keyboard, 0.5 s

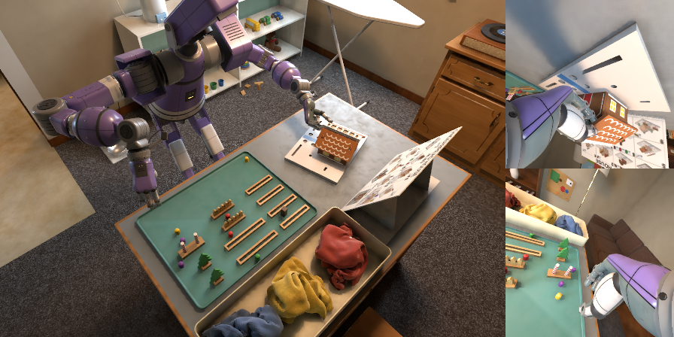R -310 814 585, 0 100 0, 21 0 -98, 34, tips 15 22 125, 24 71 126, 6 71 125, -10 40 66. L 319 896 1028, 72 -15 -67, 37 -74 57, 1, tips 16 -38 124, 24 -54 125, 8 -55 125, -10 -43 56. Base. Camera 1816, 0 76 65, 100 1 0

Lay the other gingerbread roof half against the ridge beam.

L> a2 f3 s2 i1 e1 j1 x1 middle 0 -4 3
